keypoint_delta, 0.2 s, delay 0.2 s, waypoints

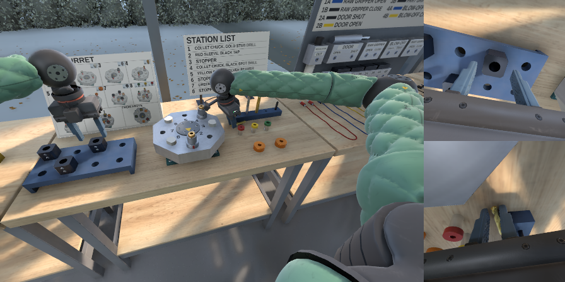R 92 443 627, 26 96 12, -42 0 91, 18. L -387 355 439, 0 100 0, 96 0 26, 58. Base. Camera 457, 0 66 76, 100 0 0

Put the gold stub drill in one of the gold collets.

R500498501492500515508500482 L500500499504500504496499499 B500500500
